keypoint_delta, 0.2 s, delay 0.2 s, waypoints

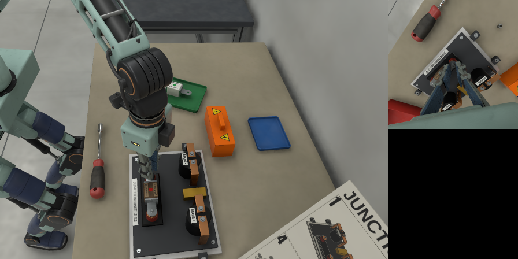R -48 591 364, 0 100 0, 38 -1 93, 16. Camera 674, 7 77 63, 100 -9 0

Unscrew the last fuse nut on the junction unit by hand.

R499503500485500511515500489
